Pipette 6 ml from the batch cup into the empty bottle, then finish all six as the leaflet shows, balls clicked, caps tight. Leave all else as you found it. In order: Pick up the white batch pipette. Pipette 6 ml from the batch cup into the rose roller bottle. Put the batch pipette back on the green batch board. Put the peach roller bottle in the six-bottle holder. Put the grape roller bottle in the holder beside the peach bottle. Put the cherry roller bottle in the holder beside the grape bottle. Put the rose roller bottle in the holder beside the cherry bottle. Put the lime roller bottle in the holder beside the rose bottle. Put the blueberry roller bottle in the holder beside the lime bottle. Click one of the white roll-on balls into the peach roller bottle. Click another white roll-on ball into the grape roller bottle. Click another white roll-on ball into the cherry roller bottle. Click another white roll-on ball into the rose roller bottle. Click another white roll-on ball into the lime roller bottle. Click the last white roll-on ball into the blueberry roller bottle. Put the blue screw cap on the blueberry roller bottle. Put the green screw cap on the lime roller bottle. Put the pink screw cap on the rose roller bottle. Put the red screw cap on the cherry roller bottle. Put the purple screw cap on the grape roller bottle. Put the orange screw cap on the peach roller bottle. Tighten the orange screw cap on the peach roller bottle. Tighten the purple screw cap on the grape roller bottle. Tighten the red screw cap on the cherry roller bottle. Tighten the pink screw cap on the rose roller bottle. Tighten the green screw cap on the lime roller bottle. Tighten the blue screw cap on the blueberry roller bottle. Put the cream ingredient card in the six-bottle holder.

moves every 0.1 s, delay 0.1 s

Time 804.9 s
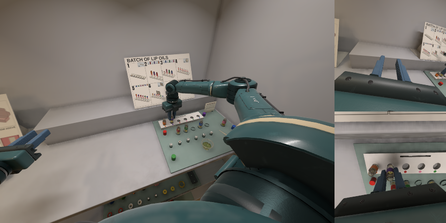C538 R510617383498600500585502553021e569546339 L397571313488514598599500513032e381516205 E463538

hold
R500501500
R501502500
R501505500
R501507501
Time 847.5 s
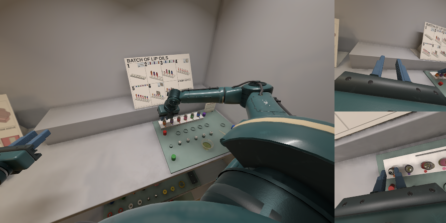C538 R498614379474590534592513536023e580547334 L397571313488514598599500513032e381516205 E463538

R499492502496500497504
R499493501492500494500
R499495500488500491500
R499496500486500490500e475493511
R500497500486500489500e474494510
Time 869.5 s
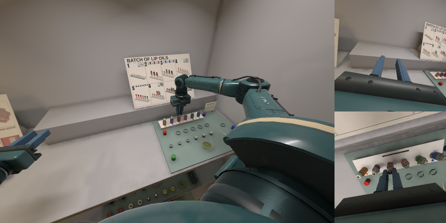C538 R522611387498600501594501534012e577545336 L397571313488514598599500513032e381516205 E463538

R502504500
R501506500
R500509501
R499511501
R500515500
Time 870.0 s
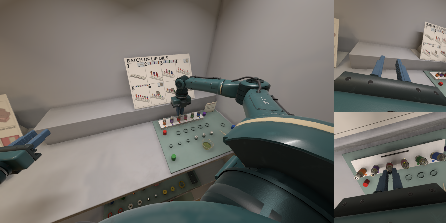C538 R523612388498600502594501534012e577545336 L397571313488514598599500513032e381516206 E463538

R500517498
R501516498
R502508499
R502503500e499497501
R502496500
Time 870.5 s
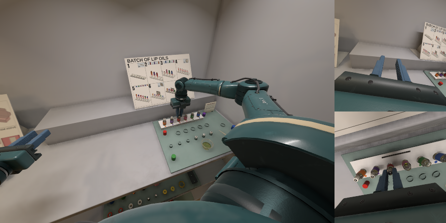C538 R522614388497600502594502534013e577546337 L397571313488514598599500513032e381516206 E463538

R502492501
R501491501
R500493500
hold
R500500500
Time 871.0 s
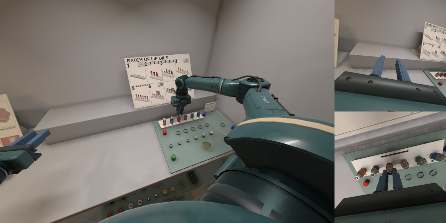C538 R523611387498600501594501534013e577544336 L397571313488514598599500513032e381516205 E463538

hold
hold
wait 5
R499502500
R498503499
R499504499
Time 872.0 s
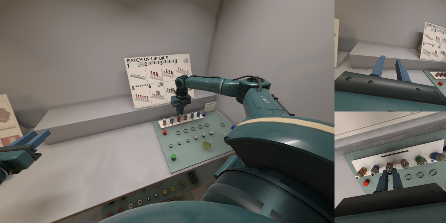C538 R523612387498600501594501534013e577544336 L397571313488514598599500513032e381516205 E463538

R499504499
R500505499
R501505500500500500514
R501503500500500500507
R501501500
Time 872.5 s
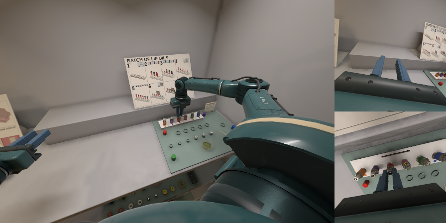C538 R522614387498600501594501534014e577545336 L397571313488514598599500513032e381516205 E463538

hold
hold
R500499499
R500498499
hold
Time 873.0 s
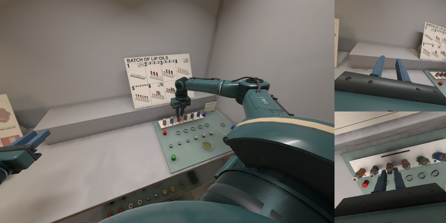C538 R523614386498600501594501534020e577545336 L397571313488514598599500513032e381516205 E463538

hold
hold
R499500500
R498500499500500500487
hold
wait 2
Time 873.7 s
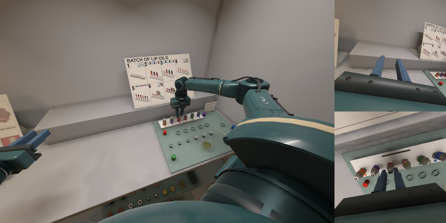C538 R522614386498600501594501534020e577545336 L397571313488514598599500513032e381516205 E463538

hold
hold
R500501500
R500504501
R499507501
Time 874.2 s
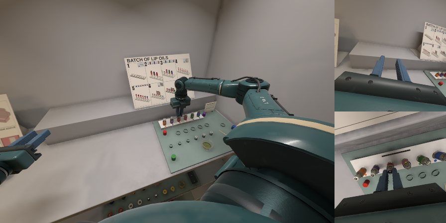C538 R522614386498600501594501534013e577545336 L397571313488514598599500513032e381516205 E463538

R500510501
R501512501
R501512500
hold
hold
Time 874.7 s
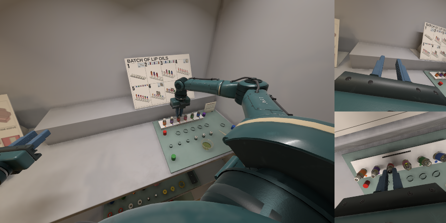C538 R522614387498600502594502534013e576546337 L397571313488514598599500513032e381516206 E463538

hold
hold
R502511499
R502505500
R502499500
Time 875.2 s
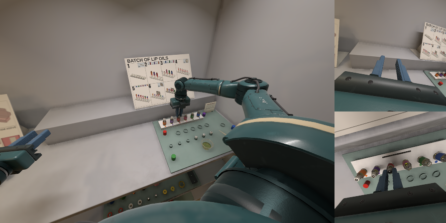C538 R522614387497600502594502534013e576546337 L397571313488514598599500513032e381516206 E463538

R502495500
R501492500
hold
R501498500
hold
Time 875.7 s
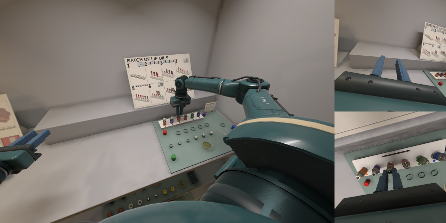C538 R522612387498600501594502534013e577545336 L397571313488514598599500513032e381516205 E463538

hold
hold
R501505500
R501509499500500499515
R500508499500500499508
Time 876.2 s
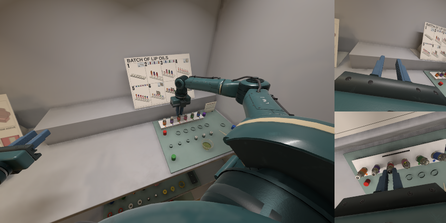C538 R522612387498600501594502534013e577545336 L397571313488514598599500513032e381516205 E463538

R500503500
hold
R500498500500500500506
R502491497
R506485490
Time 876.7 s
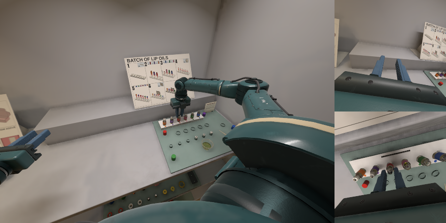C538 R522614387499600501594501534022e577546336 L397571313488514598599500513032e381516205 E463538

R517492475
R527505461
R533512454
R533512454
R531513455
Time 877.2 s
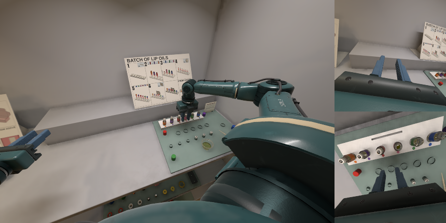C538 R532613372498600502594501534027e591544328 L397571313488514598599500512032e381516205 E463538

R528514458
R520515469
R512514482
R505510491
R502505496
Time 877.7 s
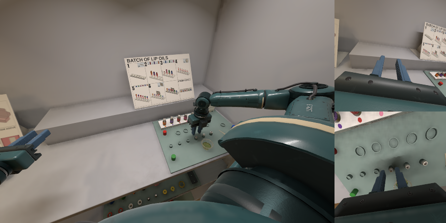C538 R545620354498600501594501534027e604541316 L397571313488514598599500513032e381516205 E463538

R501502499
hold
hold
hold
hold
R500505500
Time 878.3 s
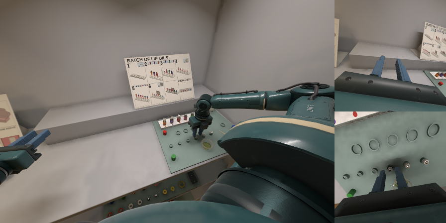C538 R545621353498600501594501534027e605541315 L397571313488514598599500513032e381516205 E463538

R500509500
R501511500
R501509500
hold
R500502500
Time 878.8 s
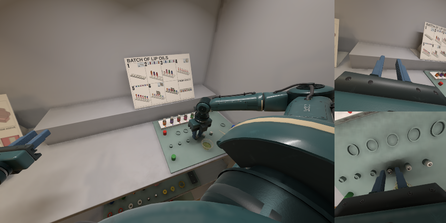C538 R545626353498600501594501534027e604541316 L397571313488514598599500513032e381516205 E463538

hold
R500500500500500500480
hold
hold
hold
hold
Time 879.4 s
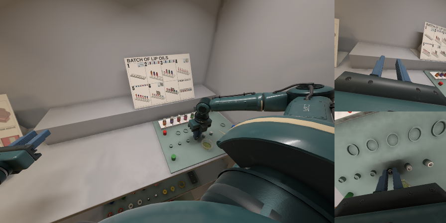C538 R545626353498600501594501534013e604542316 L397571313488514598599500513032e381516205 E463538

hold
R500495501
R499485501
R497477509
R495476521
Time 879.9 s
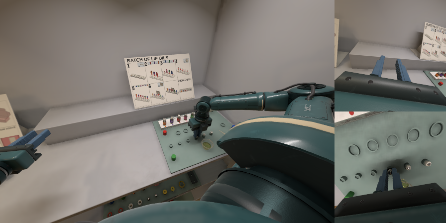C538 R545623354498600501594501534013e604541316 L397571313488514598599500513032e381516205 E463538

R492479535
R489483543
R487487546e476503524
R486488545e472501525
R486488544e471500523
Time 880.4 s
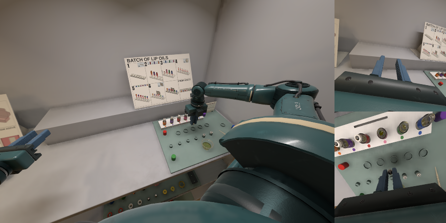C538 R541613371498600500594502534013e597543323 L397571313487514598599500513032e381516205 E463538

R487490541
R490494534
R493501523
R497504512
R499504505
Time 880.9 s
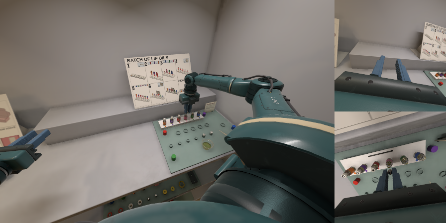C538 R535609390498600501594501534013e583543333 L397571313488514598599500513032e381516205 E463538

R499503501
hold
hold
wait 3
R500501499
R499502499
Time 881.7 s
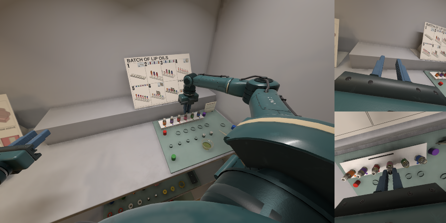C538 R534610391498600501594501534013e582544334 L397571313488514598599500513032e381516205 E463538

R499504499
R499505500
R500506500
R500507500
R500508500
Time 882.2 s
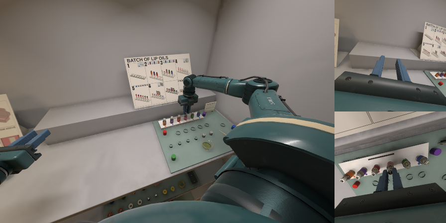C538 R534612391498600501594501534013e582544334 L397571313488514598599500513032e381516205 E463538

R500508500
R500509499
R500511500
R500511499
hold
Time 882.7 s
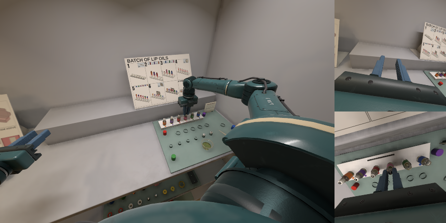C538 R534614392498600502594501534013e581545335 L397571313488514598599500513032e381516206 E463538

hold
hold
hold
R501510499
R501504499
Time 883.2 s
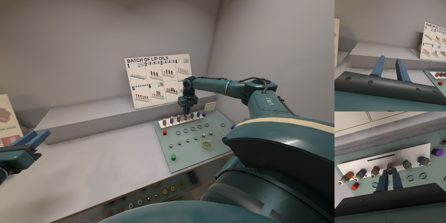C538 R534614392498600502594501534013e581545335 L397571313488514598599500513032e381516206 E463538

R501498499
R501494500
R500491500
R500493499
hold
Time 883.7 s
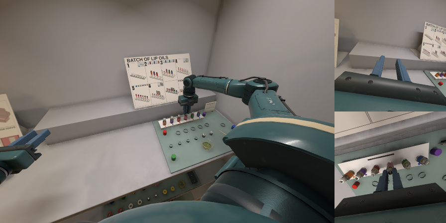C538 R534612391498600501594501534013e582544334 L397571313488514598599500513032e381516205 E463538

hold
R500500500
hold
hold
R500505500
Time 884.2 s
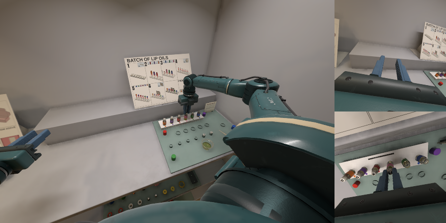C538 R534611391498600501594501534013e582544334 L397571313488514598599500513032e381516205 E463538

R499509500500500500515
R500507500500500500508
R500502500
hold
R500499500500501500506
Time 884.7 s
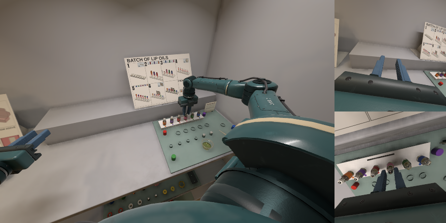C538 R534614391498600501594501534021e582545334 L397571313488514598599500513032e381516205 E463538

R502491497500507500500
R507484490500514500500
R518491475500521500500
R528504460500526500500
R533512453500528500500
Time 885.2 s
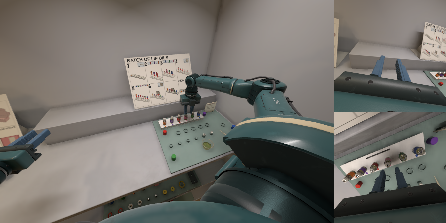C538 R538610386499600502599501516027e588543331 L397571313488514598599500513032e381516205 E463538

R533512453500528500500
R533512454499528500500
R531511458499527501500
R523514470499524501500
R513517483499519500500
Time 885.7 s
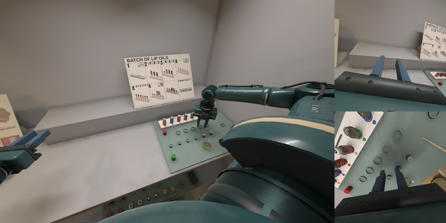C538 R555616362499600502594501466027e607539313 L397571313488514598599500512032e381516205 E463538

R504514493499511500500
R500507498500504500500
R499502500
hold
R500500501
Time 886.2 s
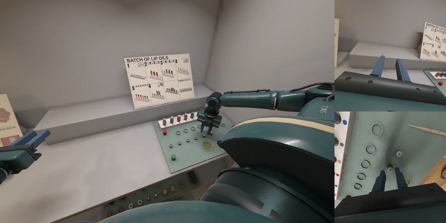C538 R558621357500600502586501450027e609539310 L397571313488514598599500513032e381516205 E463538

hold
hold
hold
R499504500
R499509500
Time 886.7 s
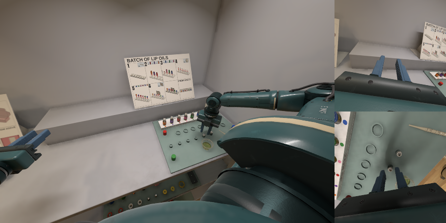C538 R558621357500600502587501450027e609539310 L397571313488514598599500513032e381516205 E463538

R499511500
R500509499500500500481
R500505499
hold
hold
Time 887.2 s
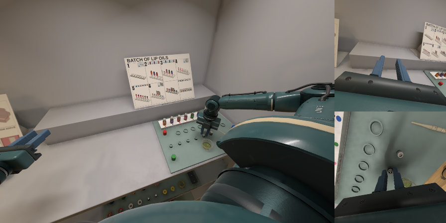C538 R557625357499600502587501450013e608539311 L397571313488514598599500513032e381516205 E463538

R500499501500499500500
R499491501500494500500
R498481504500488500500
R496477516500483500500
R493478530500480500500
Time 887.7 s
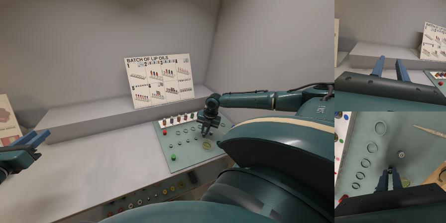C538 R557621358499600502591502458012e609539311 L397571313488514598599500513032e381516205 E463538

R488482540500478499500
R486486544500477499500
R486488546500477500500e473506529
R487488546500477500500e472502527
R488488544501477500500
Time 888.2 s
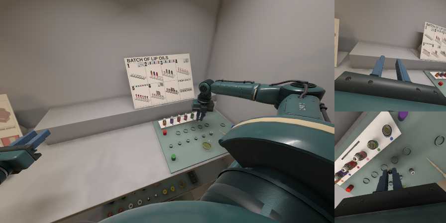C538 R551613378499600501600501496012e599542322 L397571313487514598599500513032e381516205 E463538

R489489540501478500500
R492496528501481500500
R495503516501485499500
R498506507501491499500
R499505502
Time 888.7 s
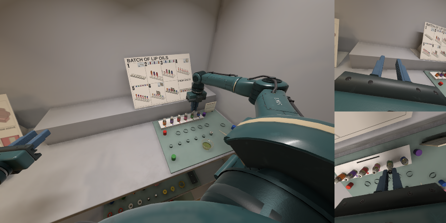C538 R546609395498600501595501531012e586543332 L397571313488514598599500513032e381516205 E463538

hold
hold
hold
hold
hold
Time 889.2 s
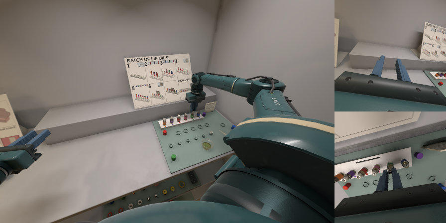C538 R546610396499600501594501534012e585544332 L397571313488514598599500513032e381516205 E463538

R500501499
R500502499
hold
hold
hold
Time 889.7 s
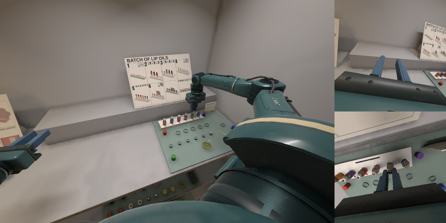C538 R546611396499600502594501534012e585544332 L397571313488514598599500513032e381516205 E463538

hold
R499501499
R500503499
R500505499
R501505500
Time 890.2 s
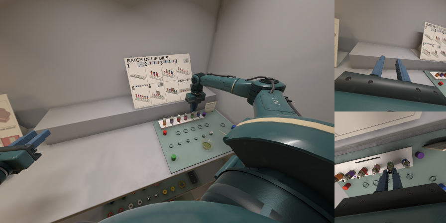C538 R546611395499600502594501534012e585544332 L397571313488514598599500513032e381516205 E463538

R500505500
R500507500
R500508499
R500509499
R500512500
